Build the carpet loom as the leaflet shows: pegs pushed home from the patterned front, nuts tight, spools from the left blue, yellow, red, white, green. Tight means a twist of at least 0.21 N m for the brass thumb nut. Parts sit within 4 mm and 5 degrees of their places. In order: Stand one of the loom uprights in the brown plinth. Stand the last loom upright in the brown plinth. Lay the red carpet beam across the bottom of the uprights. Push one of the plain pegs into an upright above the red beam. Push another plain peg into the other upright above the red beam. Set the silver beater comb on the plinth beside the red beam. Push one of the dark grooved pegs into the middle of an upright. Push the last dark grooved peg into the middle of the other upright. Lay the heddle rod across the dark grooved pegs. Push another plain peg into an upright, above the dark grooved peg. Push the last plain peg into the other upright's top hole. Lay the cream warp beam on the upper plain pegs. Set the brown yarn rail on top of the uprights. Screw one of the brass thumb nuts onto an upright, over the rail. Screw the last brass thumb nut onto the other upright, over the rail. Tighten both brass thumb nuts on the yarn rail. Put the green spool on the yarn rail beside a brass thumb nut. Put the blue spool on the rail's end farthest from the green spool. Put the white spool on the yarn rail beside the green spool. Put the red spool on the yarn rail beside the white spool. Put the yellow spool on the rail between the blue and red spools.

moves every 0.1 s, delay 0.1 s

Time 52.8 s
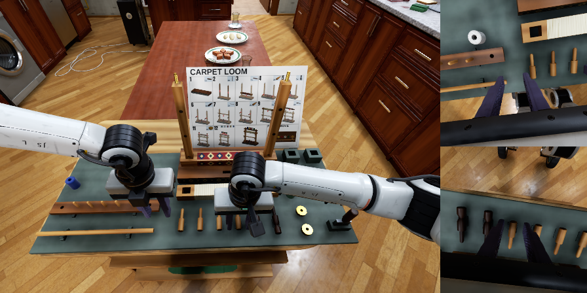C549 R513647303500600499400500496040e585578285 L458633306500600499600500505040e396528288 E500549

R500501500
hold
R500500501500500500467
hold
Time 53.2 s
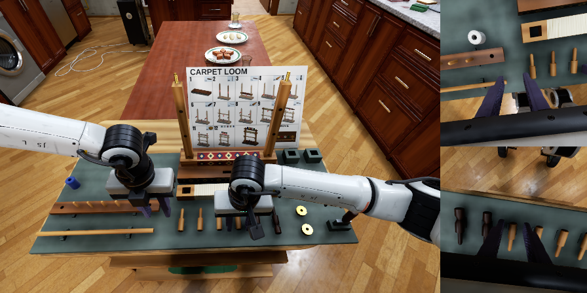C549 R513648303500600500400500496040e585579285 L458633306500600499600500505040e396528288 E500549

R500500500
hold
hold
hold
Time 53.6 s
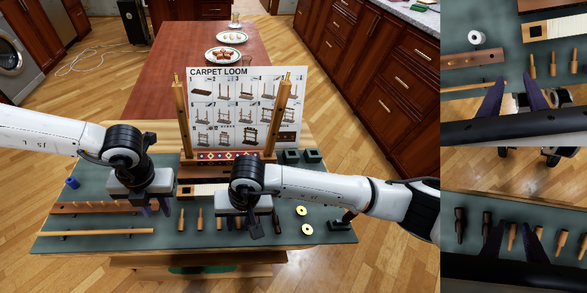C549 R513648303500600500400500496025e585579285 L458633306500600499600500505040e396528288 E500549

hold
hold
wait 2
R501487501500500503500
R502475504500500506500
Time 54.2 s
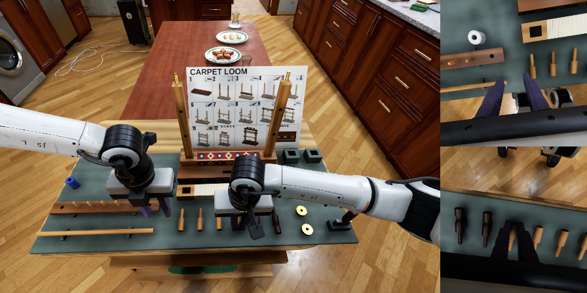C549 R513648303500600500400500496014e585579285 L458633306500600499600500505040e396528288 E500549

R509472510499500511500 L500500500
R516475516498500516500
R522481523498500519500
R525487527499501519500
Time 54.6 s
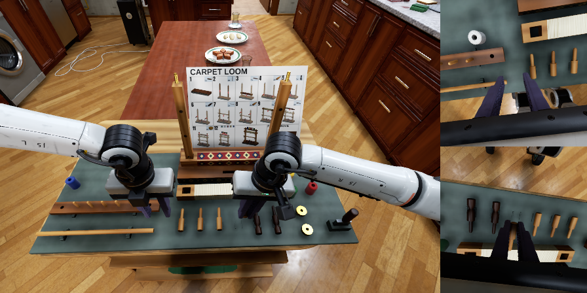C549 R518636309480598498402480496014e597574282 L458633306500600499600500505040e396528288 E500549

R526492529499501519500
R526494530499500518500
R526496532499500518500
R525499532499501518500
